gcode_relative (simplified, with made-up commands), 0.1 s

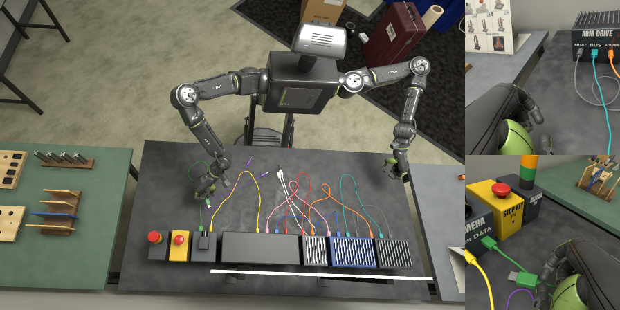R 495 -391 84, 37 12 -92, 29 -96 -1, 0, tips 18 39 106, 20 55 108, 6 45 63, -10 42 56, -22 42 51. L 366 451 117, 24 -30 -92, -78 -63 0, 5, tips 18 -32 107, 18 -61 108, 7 -44 74, -10 -40 66, -22 -39 60. Base. Camera 790 -334 1258, -40 5 -92, -1 100 6

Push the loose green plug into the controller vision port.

T1 G91 G1 X5.4 Y23.4 Z0.8 A-0.4 B-0.1 C-2.5 S0.3
T2 G91 G1 X0.0 Y0.0 Z0.0 A0.0 B0.0 C0.0 S5.3
